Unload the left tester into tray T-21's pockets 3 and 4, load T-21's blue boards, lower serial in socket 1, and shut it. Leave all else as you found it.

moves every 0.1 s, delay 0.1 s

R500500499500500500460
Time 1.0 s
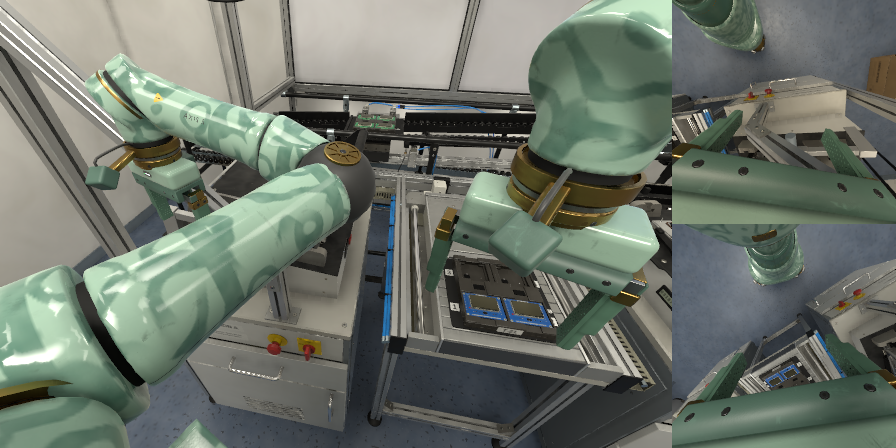C538 R540561296500600500415500553110e599516256 L435579350500600500415500553110e499540323 E532538

R502498500500503501460 L499500499
R506497500500507502479 L497501497
R512495501500514503500 L494502493
R517493501501520504500 L491503490
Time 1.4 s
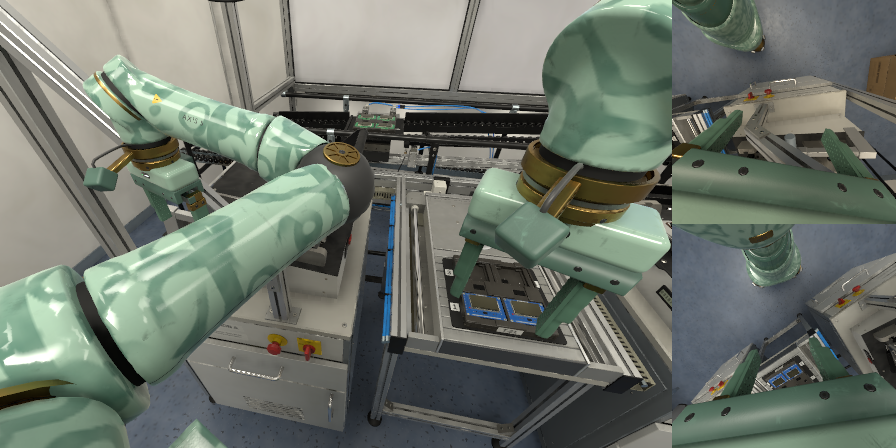C538 R541560296498600500419498559068e600516255 L434579349500600500415500553110e499541323 E532538

R522490501501527506500 L488505487
R527488500500533508500 L485508484
R530487499499536510500 L482511480
R531487499499537510500 L480514478500501500500
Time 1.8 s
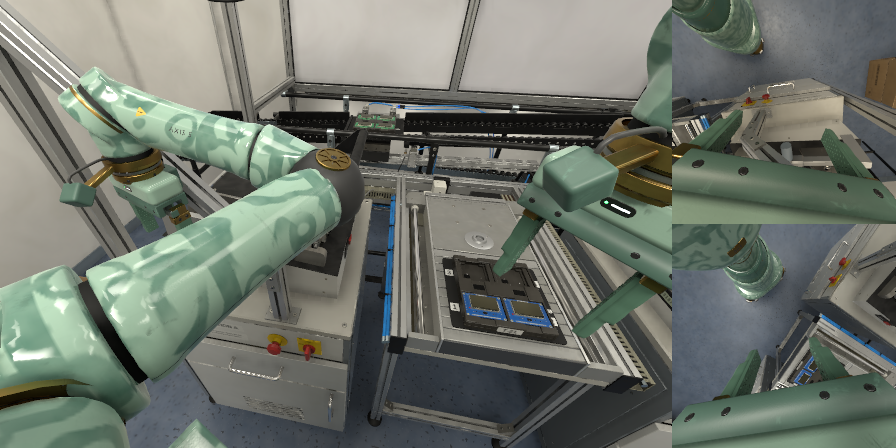C538 R551556296488599503451492587068e608519249 L429582343500600500415500553110e497543325 E532538

R531488498498536510500e520514478 L478517475
R530488496498536510500 L476521473
R530489494497536510500 L476525472500501500500
R531488493497536511500 L476529471500502501500
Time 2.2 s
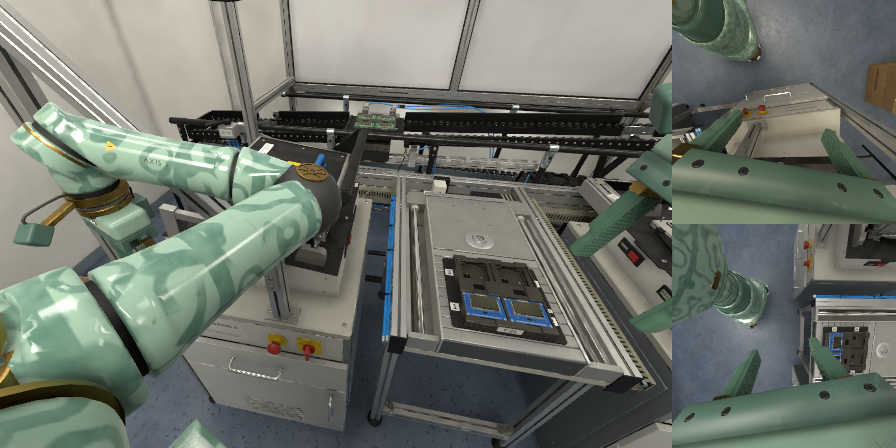C538 R566550294476596511511491599068e619525235 L418591331501600500416501554110e488552330 E532538

R531489492496535511500 L477534470500502501500
R531489491496535512500 L478538470500503500500
R530489490496535513500 L479543470500503500500
R530489489496534513500 L480546470500503501500
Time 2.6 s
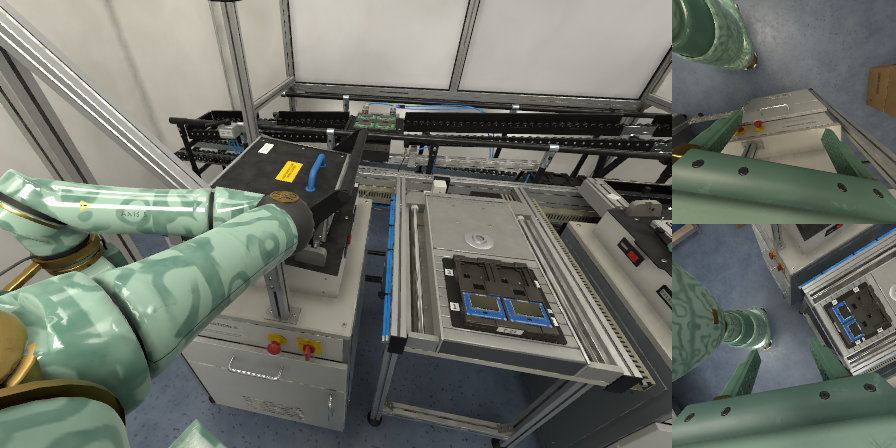C538 R578546291468593520554501584068e623529226 L410605321501600500418500557110e480562332 E532538

R530489487495534513500 L482550471500504501500
R529490486495534514500 L485553473500504500500
R529490485495533515500 L487555474500504500500e489540480
R530490484495533516500 L489557475500505501500e492541475
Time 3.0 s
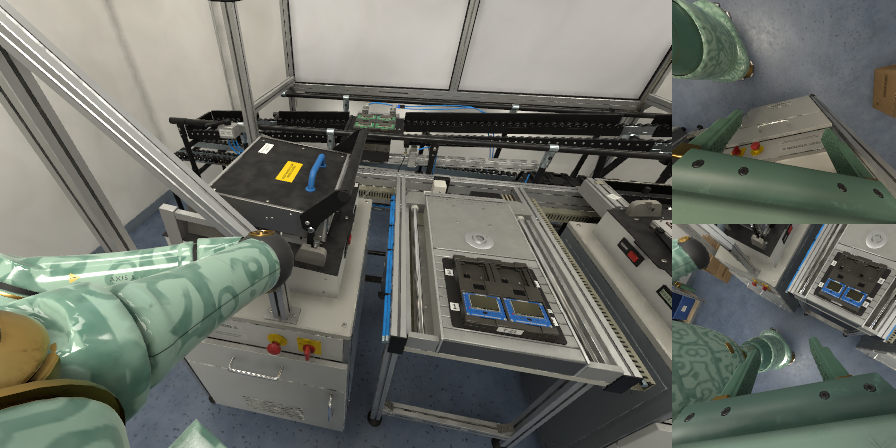C538 R592541285461586533588523542068e628535210 L402630307501600500422500562110e471582326 E532538

R529490482494533517500 L492558477500505501500
R528491481494532517500 L494558479500505500500
R527491480495531518500 L495555482500504500500
R526491479495531518500 L497552484500504500500
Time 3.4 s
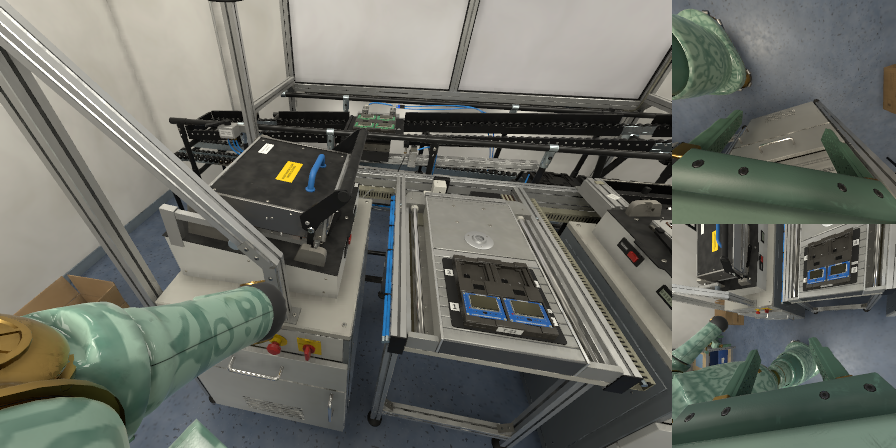C538 R603538278459580544589545502068e629537199 L399652299501600500426500567110e469594318 E532538

R526491477495531519500 L499548486500504501500
R526492476495531520500 L500544488500504501500
R524493477496528519500 L500537491500504500500
R519494480497523517500 L500530493500503500500
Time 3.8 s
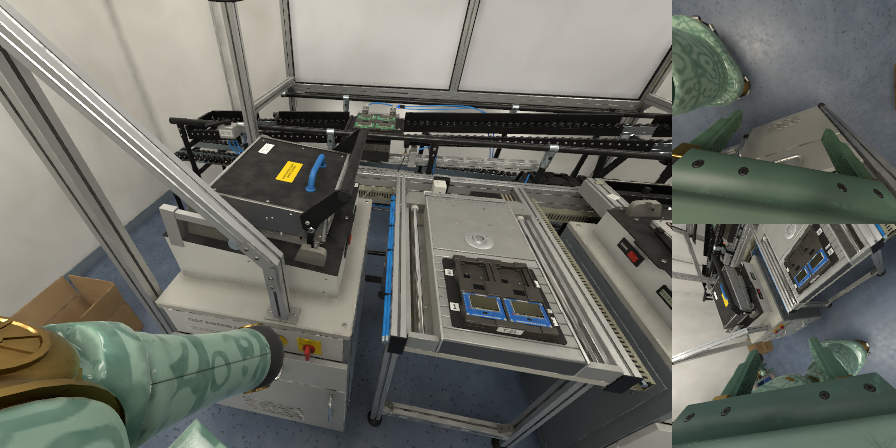C538 R615534267461571559561568459068e626540180 L398673293500600500430500572110e468606303 E532538

R514495484497518513500 L500522495
R510496489498512509500 L501514497500501501500
R506498494499507506500 L500507498
R502499497 L500503500500501500500
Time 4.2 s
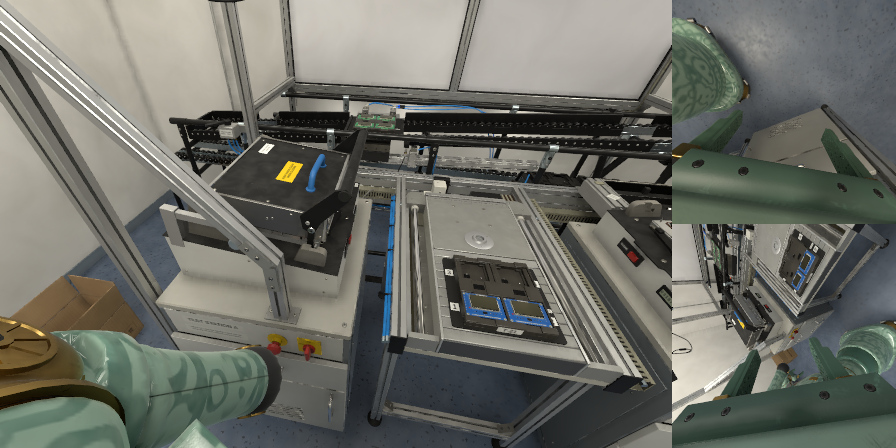C538 R620532262463566565540574447068e624539171 L398680291500600500431500573110e468609298 E532538

R500500499500501500500
hold
R500500500
hold
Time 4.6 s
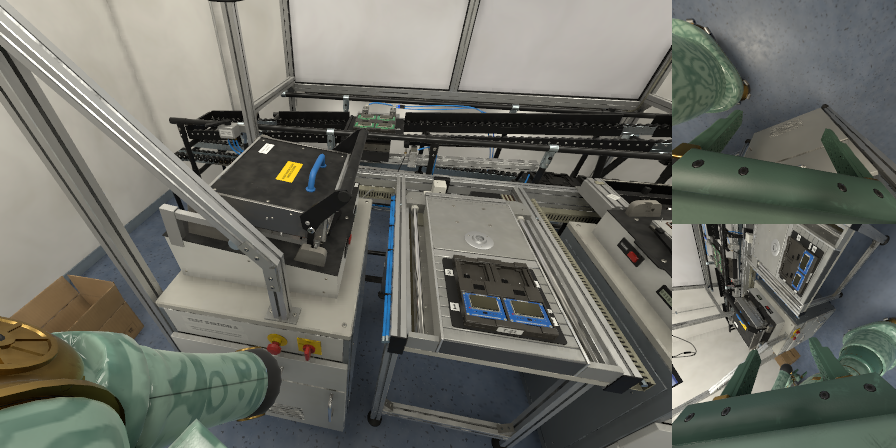C538 R620532262463566565539574446068e624539171 L398680291500600500432500573110e468609298 E532538

E492499
E471498
E440496
E407493
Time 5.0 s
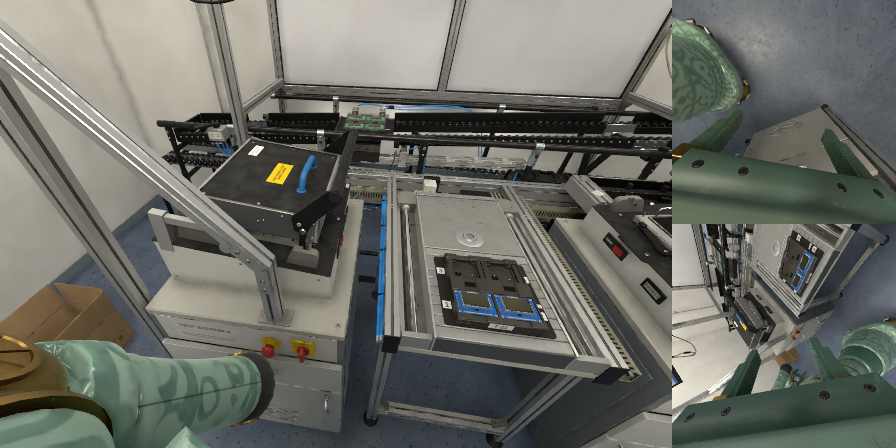C537 R617533273457566561544574450068e629539183 L393681281500600500425500566110e462609295 E526538

E378491
E357489
E347489
E347489
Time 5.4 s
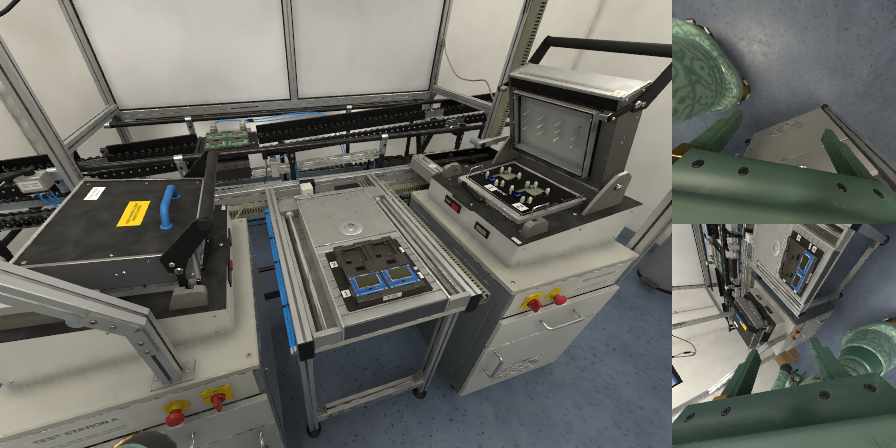C535 R577533328431566530564574481068e635540258 L383681218500600500401500517110e434610265 E494536

E358490
E380491
E411493
E447496
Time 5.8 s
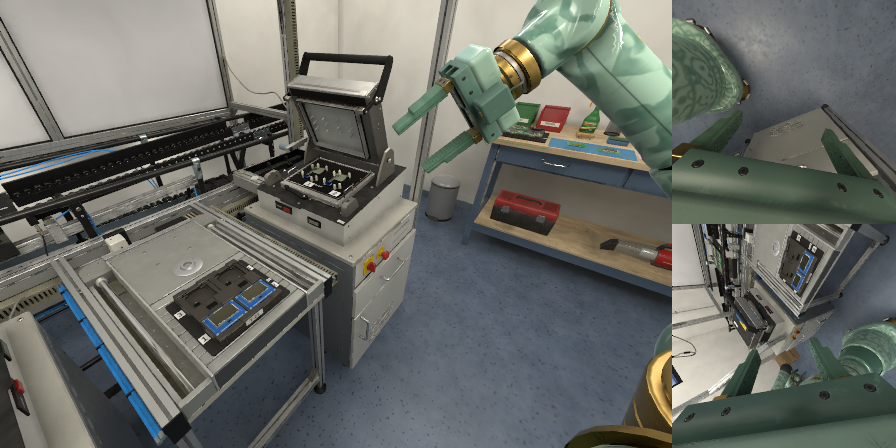C533 R521534353426566493565574514068e605540319 L403682163500600500405500468110e426610229 E466534

hold
hold
hold
hold
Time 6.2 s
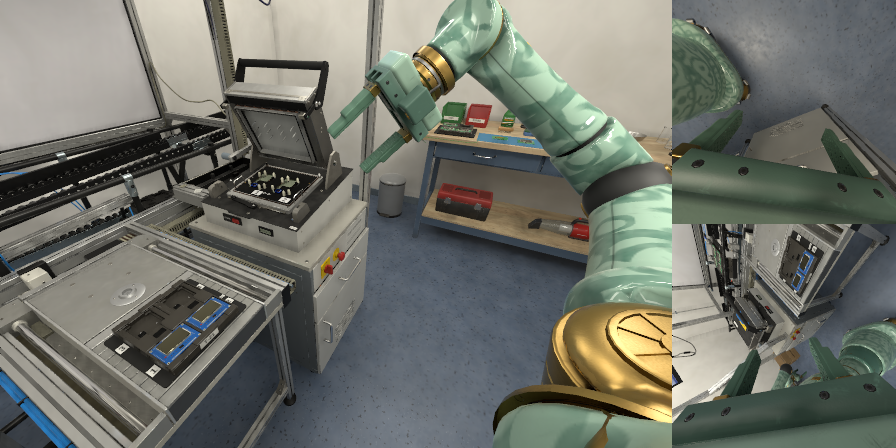C532 R504534355427566483563574523068e593541332 L413682151500600500410500456110e426610219 E458533

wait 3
B502502504
B506506512
L500500500 B510510520
B515514529
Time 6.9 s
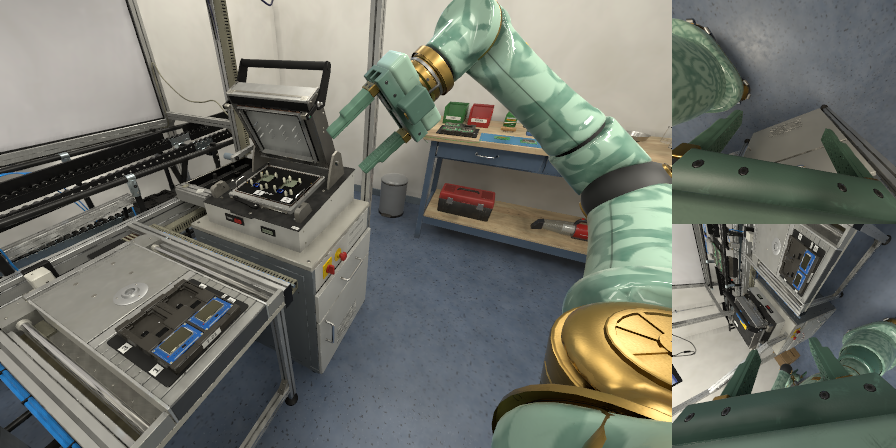C532 R504534355427566483563575523068e590541333 L413682151500600500410500455110e425610219 E458533

B519518537
B522522544
B524525550
B527528555
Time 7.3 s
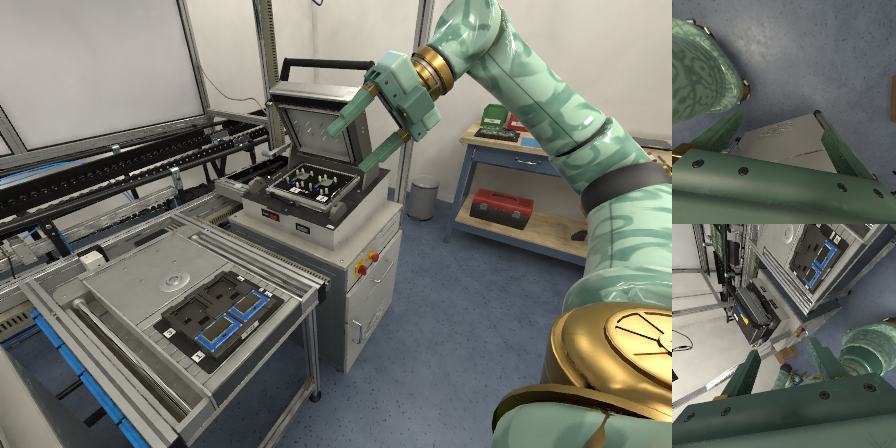C532 R504534355427566483563575523068e592540332 L413682151500600500410500455110e426610219 E458533

B530530560
B532532564
B532534566
B533534567
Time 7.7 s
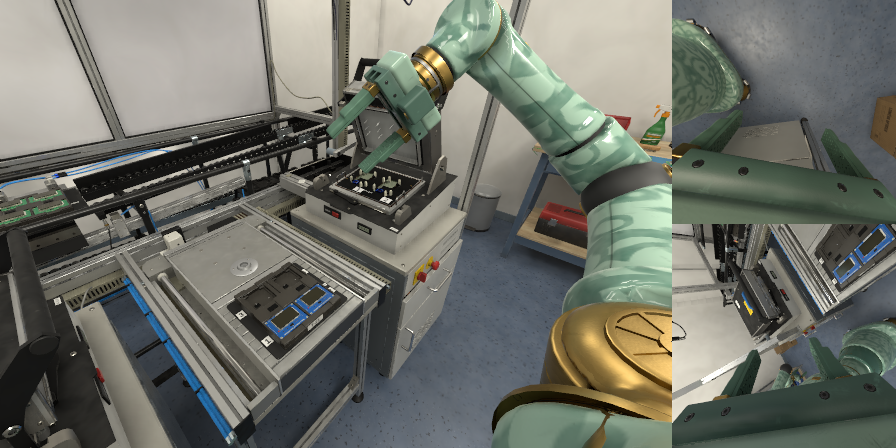C532 R504534355427566483563575523068e593540332 L413682150500600500410500455110e426610219 E458533

B533534568
B532534566
B531533564
L500500499 B530531561
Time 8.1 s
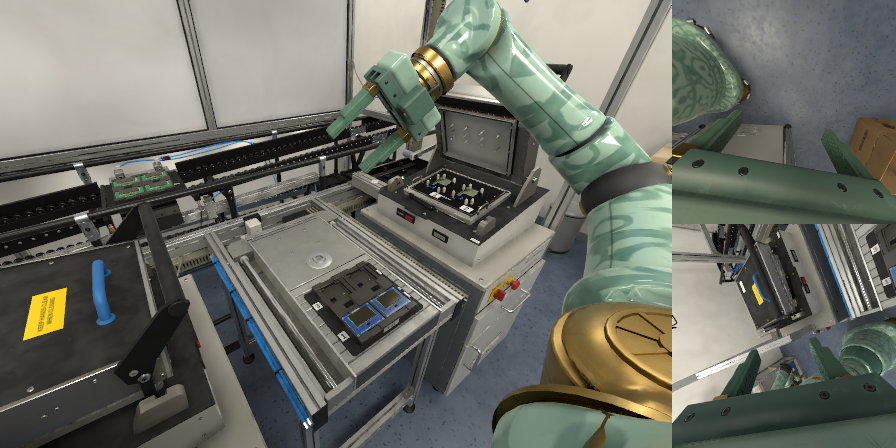C532 R504534355427567483563574523068e593540332 L413682150500600500410500455110e427610219 E458533

B528528557
B526526551
B522522545
B519518538
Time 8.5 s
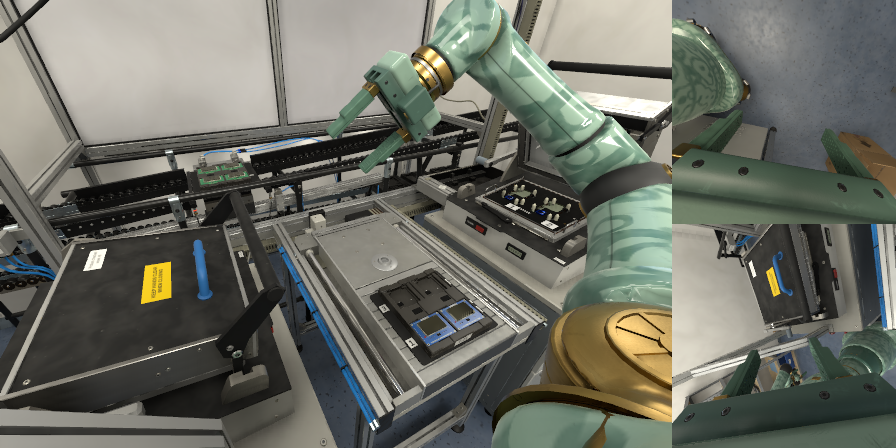C532 R504534355427567483563574523068e593541332 L413682151500600500410500455110e427610219 E458533

B515515530
B511511521
B507506513
hold
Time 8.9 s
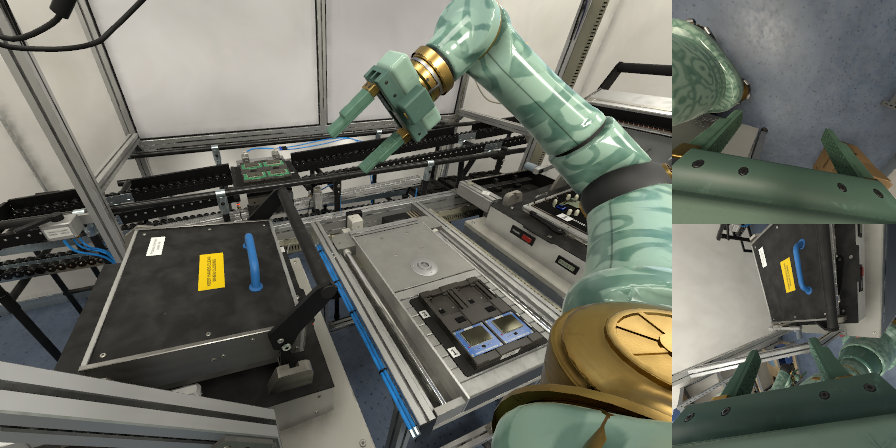C532 R504534355427567483563574523068e593541333 L414682151501600500410500455110e427610219 E458533

hold
hold
hold
hold
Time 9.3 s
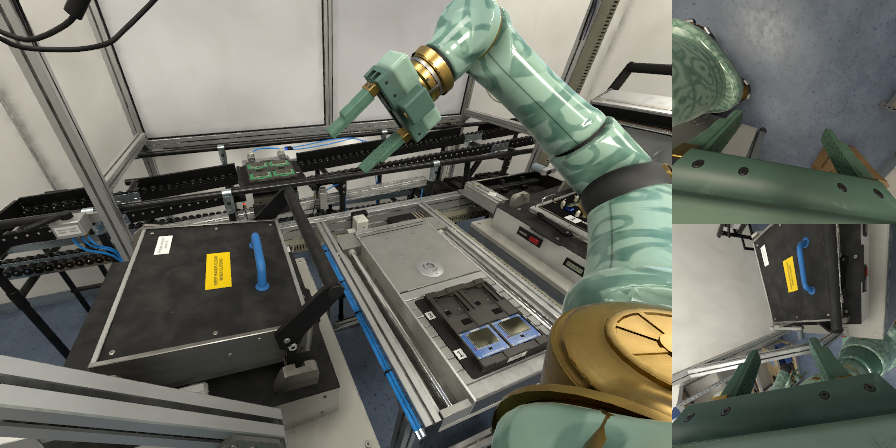C532 R504534355427566483563574523068e593541332 L413682151500600500410500455110e426610219 E458533

hold
hold
R500500500
R500504500e499505501 L500504500e500505500
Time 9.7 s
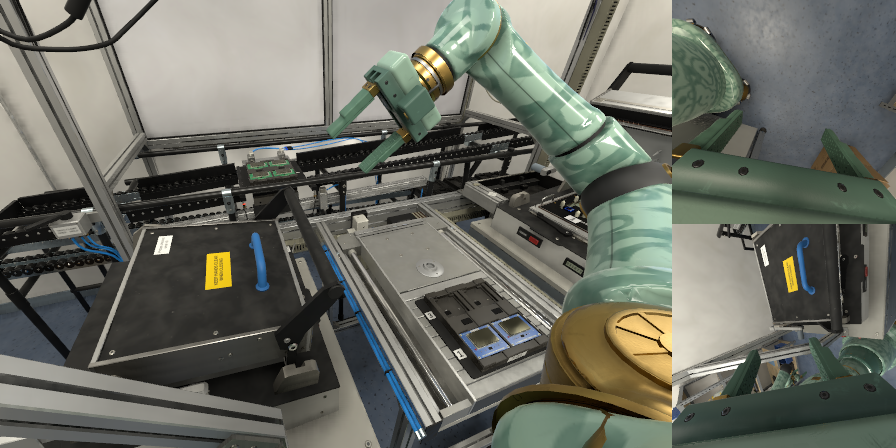C532 R504534355427566483563574523068e593541332 L413682151500600500410500455110e426610219 E458533

R499511500e499512501 L500510499e499511500
R500518500e499519502 L501516499e498518501
R500522501e500521501 L500521500e498522501
R500527501e503521499 L500527500e500525500
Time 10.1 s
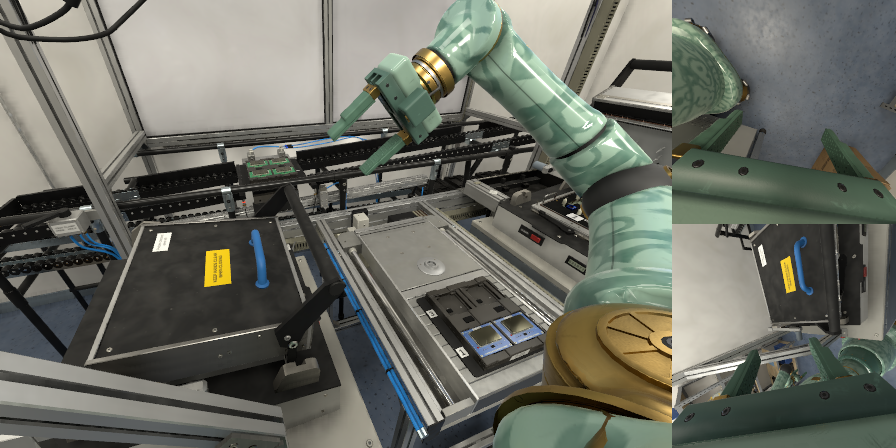C532 R505535354427567483563574523068e593541332 L414682150500600500410500455110e427611219 E458533

R499526500e503519498 L500526500e500525500
R500523500e502519500 L501523499e499524501
R500520500499500500500e501519500 L500520499e498523502
R500520500e500518501 L500519499499500500500e497522502
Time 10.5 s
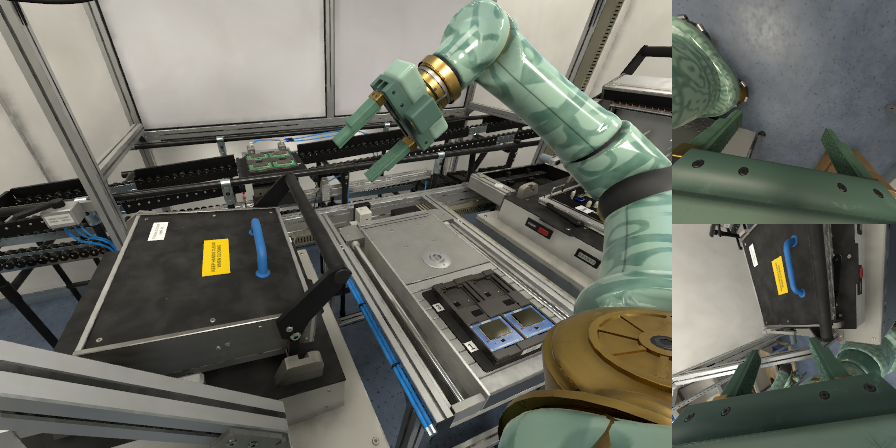C532 R507536352427567483563574523068e597541329 L417684147500600500410500455110e429612216 E458533

R500520500e501518500 L500519500e497522502
R500521499e502516498 L500520500e497523501
R501521499e503516498 L500521500e497524500
R501520500e502516498 L500521500e496524500
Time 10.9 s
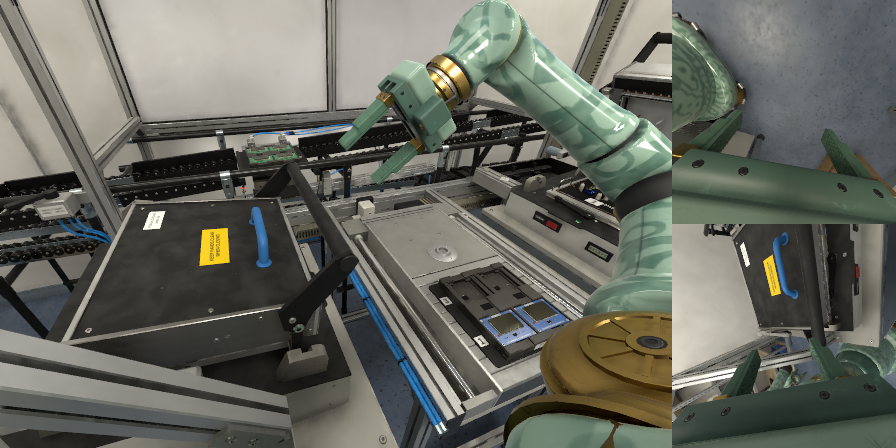C532 R509537350427567483563574522068e600539326 L419684144501600499410500455110e430613214 E458533

R501520500e502515498 L500520500e496524501
R500521499e502513497 L500520500e496524501
R500520499e503511495 L500521500e496524500
R501520499e504509493 L500522500e496524500
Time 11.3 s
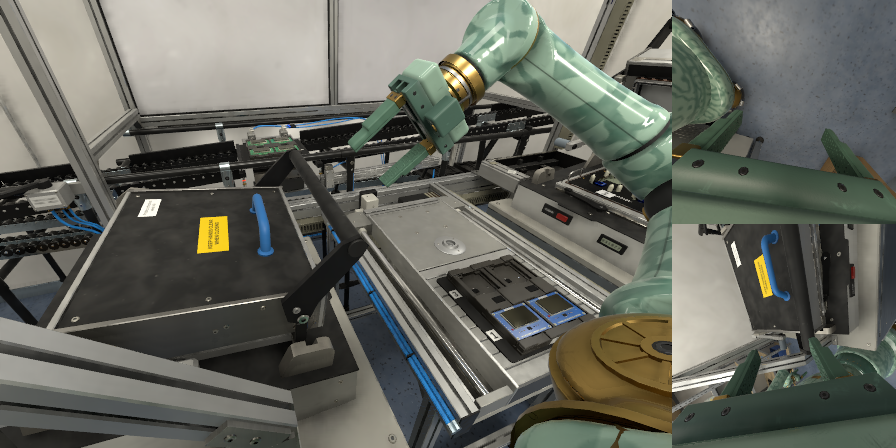C532 R512536346427567483563574522068e604536321 L422683141500600499410500455110e431615211 E458533

R501519499e504508493 L500520500501500500500e496524500
R501515499e502509494 L499515500e494523501
R501508499e501504495 L499510500e494516502
R501502499e502498495 Le496507501
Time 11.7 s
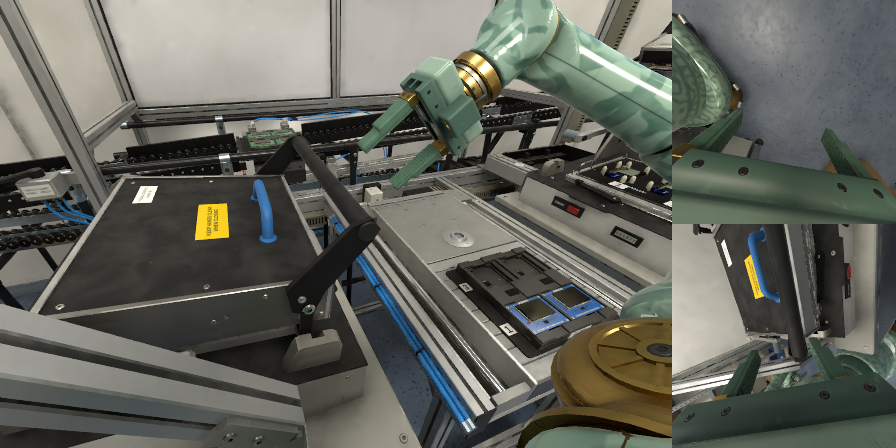C532 R515534343427567483563574522068e608530315 L425681138501600500411500455110e432615209 E458533

Re501496497 L500501500
R501500499 L501500500
R500501500500500500500
hold
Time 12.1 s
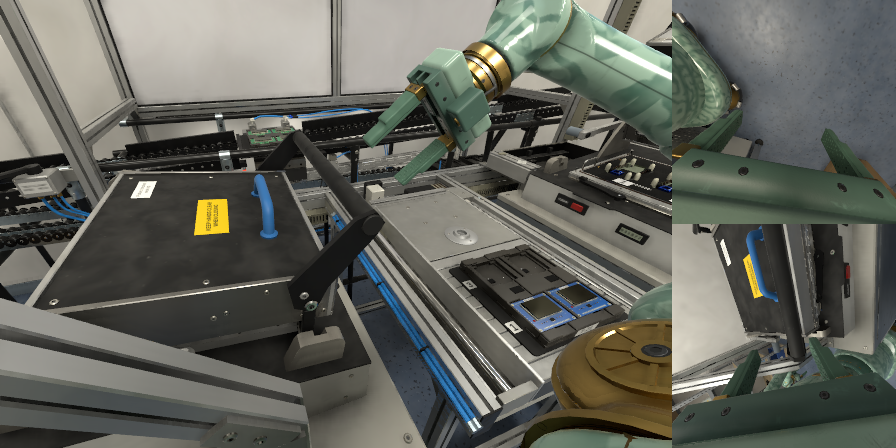C532 R516533342427567483563574522068e609528314 L425681138500600500411500455110e432614209 E458533

R499501499
R496505499
R491511498
R487517497
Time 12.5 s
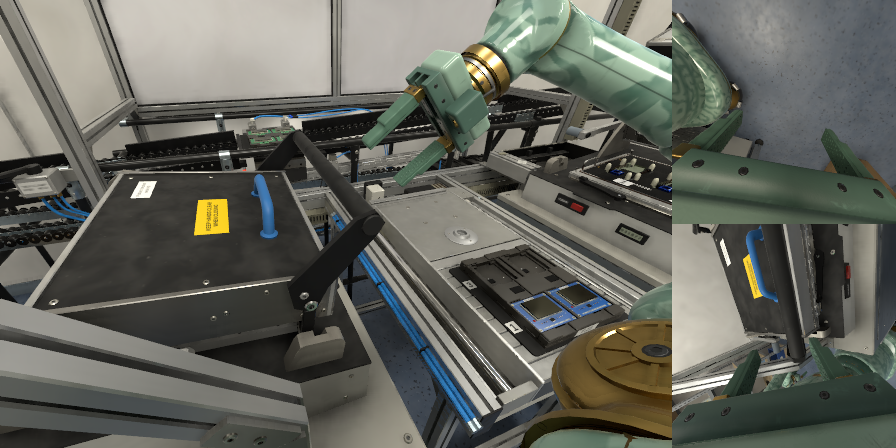C532 R515535342427567483563574522068e609528314 L425681138501600500411500455110e432614208 E458533

R483521496
R479525496
R477525495500501500500
R479521495
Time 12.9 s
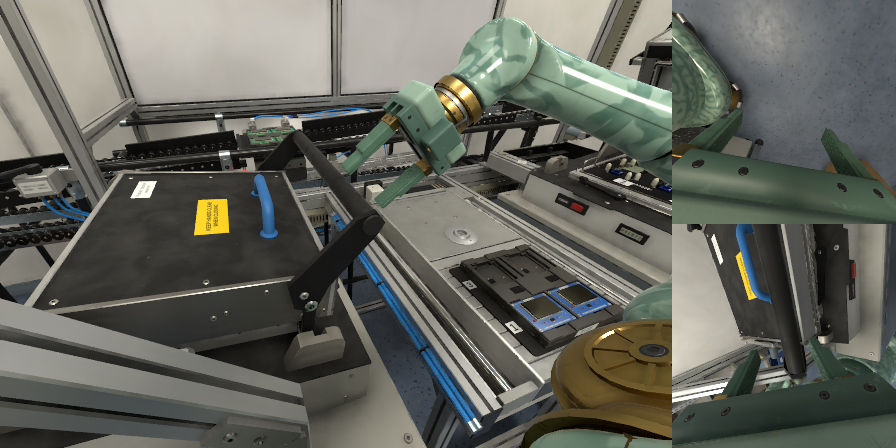C532 R507544340427567483563574522068e606532318 L425681138501600500411500455110e432614208 E458533

R483516496
R488511497
R492507498
R495504498
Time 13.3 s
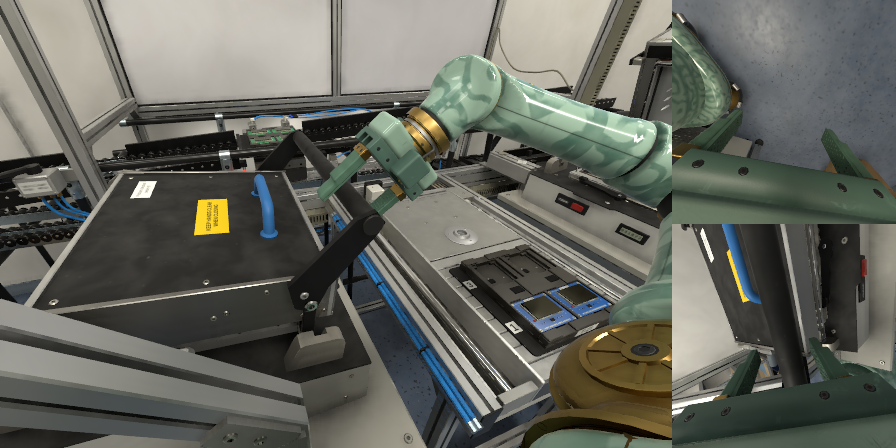C532 R501550339427567483563574522068e604535321 L425681138501600500411500455110e432614208 E458533

R497502499
hold
R500500500
R500500500500500500460
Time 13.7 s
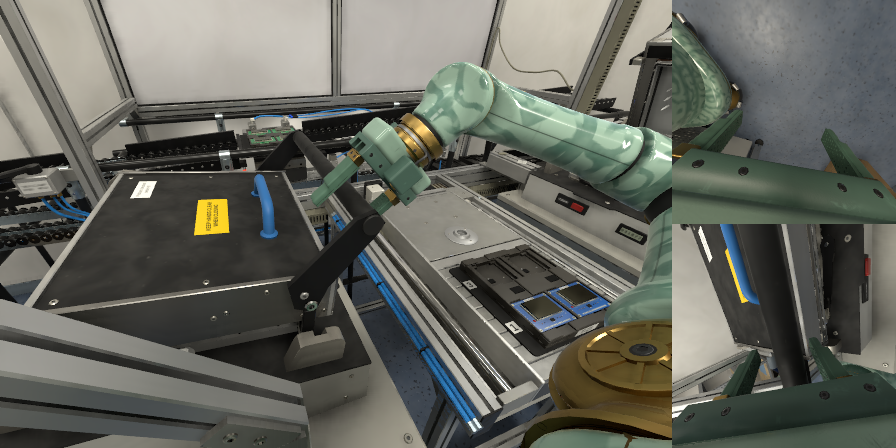C532 R499551339427567484563574522068e603537322 L425681138501600500411500455110e432614208 E458533

R500500499500500500460
R500500500500500500476
hold
R498498498
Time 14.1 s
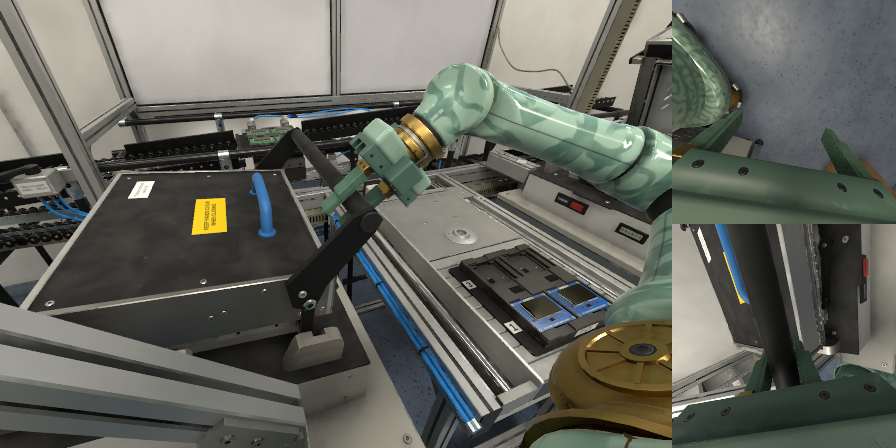C532 R499552339427567484563574522029e603536322 L425681138500600500411500455110e432614208 E458533

R498498498501500500496
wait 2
R497494498
R495488498501500501500
R493480497
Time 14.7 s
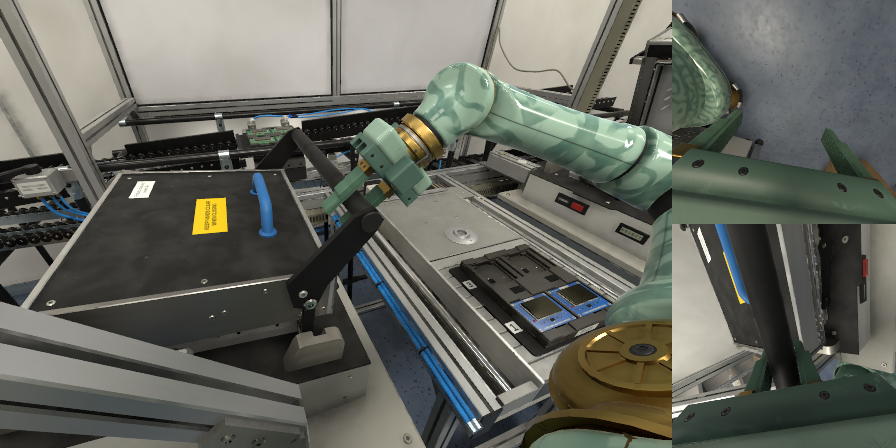C532 R499551339428567484564574522029e602537323 L425681138500600500411500455110e432614208 E458533

R490473496500500502500
R485463494499499503500e463528530
R481455492e452520534
R476450490500499503500e445505533
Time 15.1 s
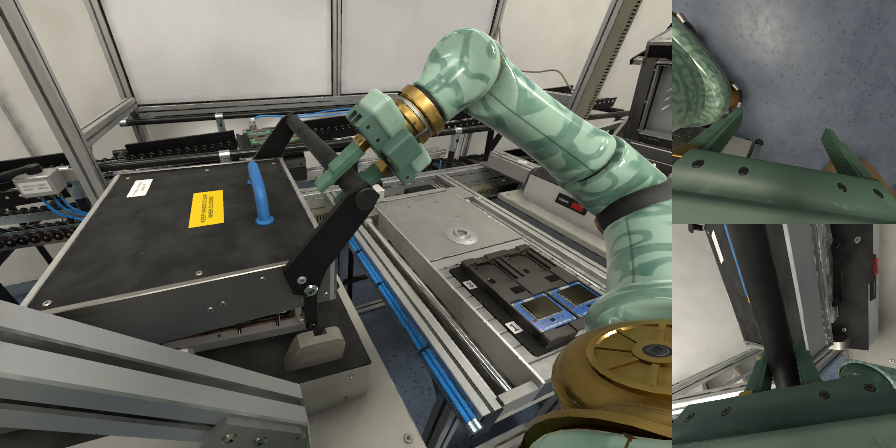C532 R496541338426566484563575521029e594545330 L425681138500600500411500455110e432614208 E458533

R472449489500499504500
R469450487499499504500
R467451486499499504500
R464453485499499504507
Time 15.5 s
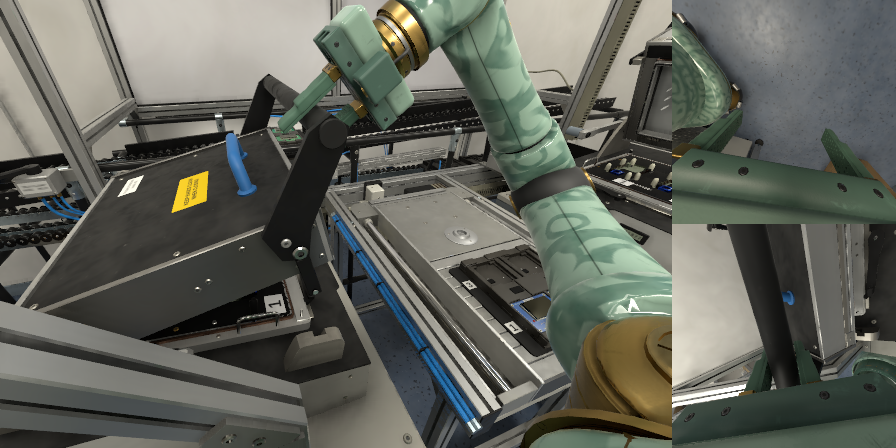C532 R486521334424563483560577520029e572543342 L425681138501600500411500455110e432614208 E458533

R461455484500499504506
R459458483500499504500
R458461482499499504500
R456464481499499505500
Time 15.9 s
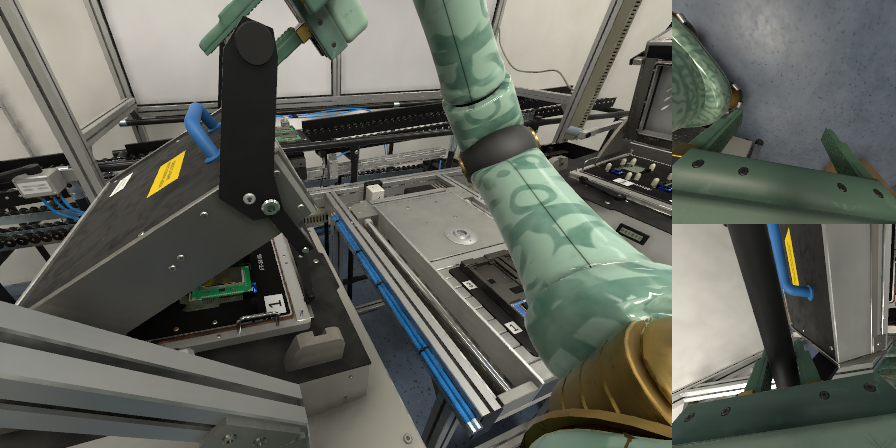C532 R469501328422560482557580519029e547527344 L425681138501600500411500455110e432614208 E458533

R454467481
R452469480499499504500
R451472479499499505500
R450476478499499505500
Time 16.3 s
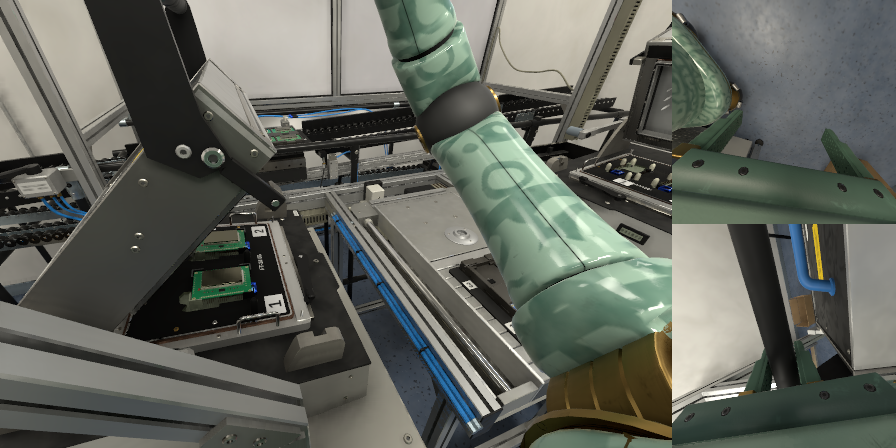C532 R449489322420557481554582518029e529516339 L425681138501600500411500455110e432614208 E458533

R451480479500499504500
R455484480500499504500
R462488483500499504500
R473492486
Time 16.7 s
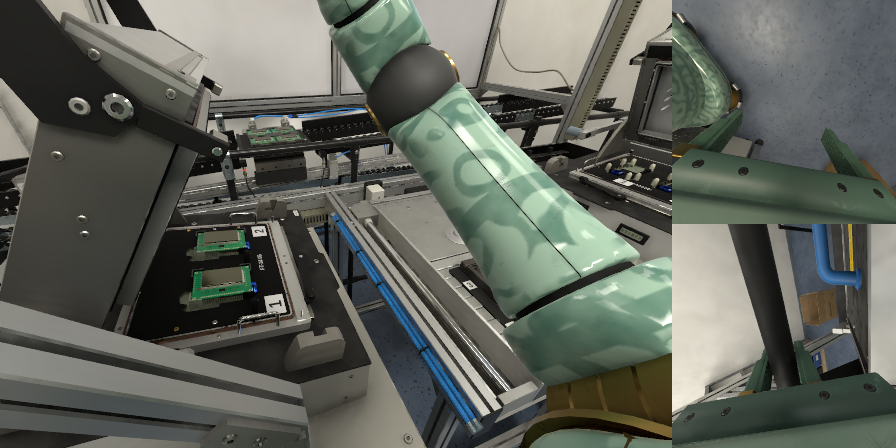C532 R430482315418554481551584517029e515510331 L425681138501600500411500455110e432614208 E458533

R481494489500499503500
R488495492
R493496493500499502500
hold
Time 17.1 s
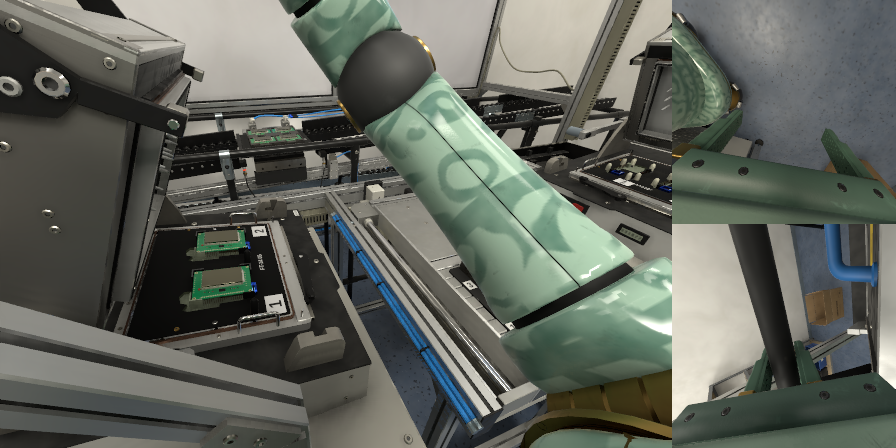C532 R422481312417553481550585517029e511508328 L425681138501600500411500455110e432614208 E458533

R500497496
hold
R500497496
R500499498500500500500
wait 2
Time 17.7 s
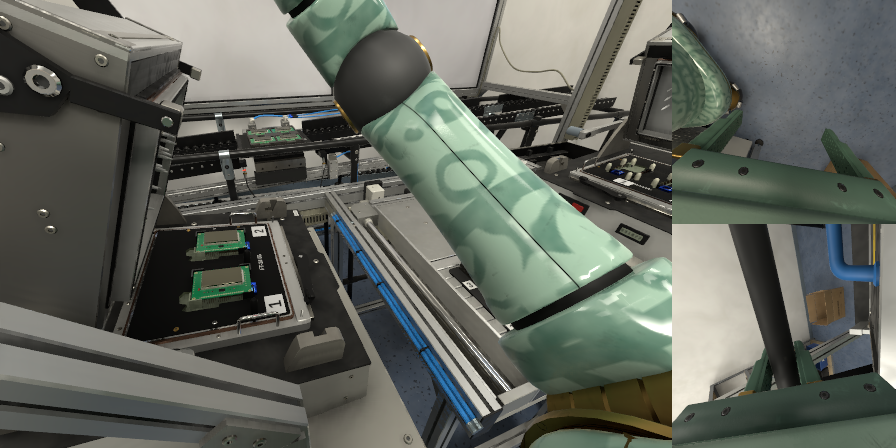C532 R422481312417552481550585517029e511508328 L425681138501600500411500455110e432614208 E458533

hold
R500499499
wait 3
R500499499500500500539
hold
hold
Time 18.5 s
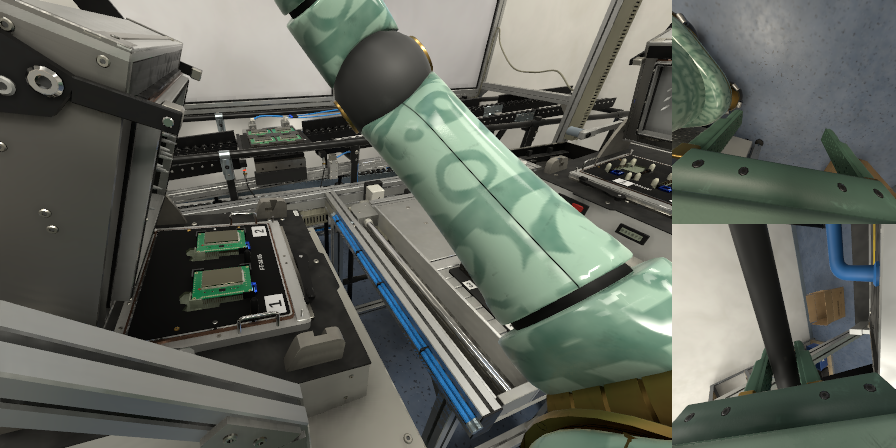C532 R422481312417552481550585517031e511508328 L425681138501600500411500455110e432614208 E458533

hold
R501500500
R504497500500499501500
R509492499
